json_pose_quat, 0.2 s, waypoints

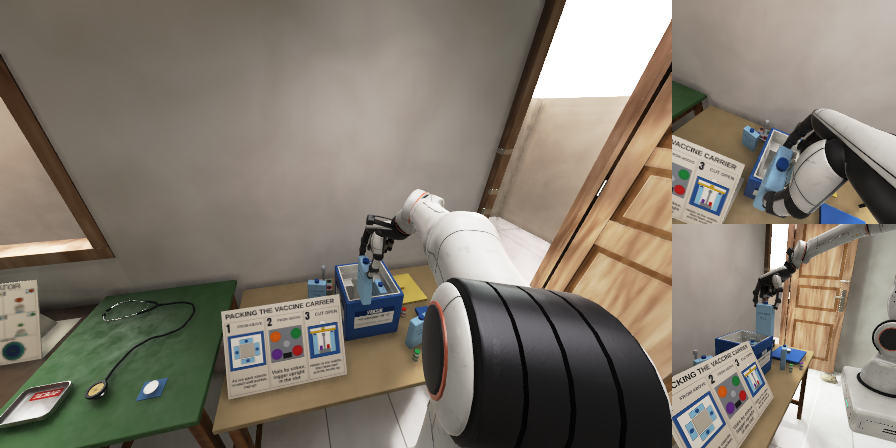R 575 -148 433, 3 26 -97, 99 -16 -1, 56, tips 21 13 177, 21 118 178, 9 63 89, -14 60 80, -31 59 72. Base. Camera 28 128 900, 84 -26 -47, -30 -96 0
{"arm": {"position": [0.575, -0.148, 0.433], "rotation": [0.089, -0.755, -0.643, -0.094], "gripper": 0.056, "thumb": [0.021, 0.013, 0.177], "index": [0.021, 0.118, 0.178], "middle": [0.009, 0.063, 0.089], "ring": [-0.014, 0.060, 0.080], "little": [-0.031, 0.059, 0.072]}, "base": [0.000, 0.000, 0.000]}

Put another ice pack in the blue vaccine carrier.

{"arm": {"position": [0.627, -0.152, 0.433], "rotation": [0.088, -0.749, -0.649, -0.098], "gripper": 0.041, "thumb": [0.023, 0.038, 0.175], "index": [0.023, 0.093, 0.176], "middle": [0.009, 0.063, 0.090]}}
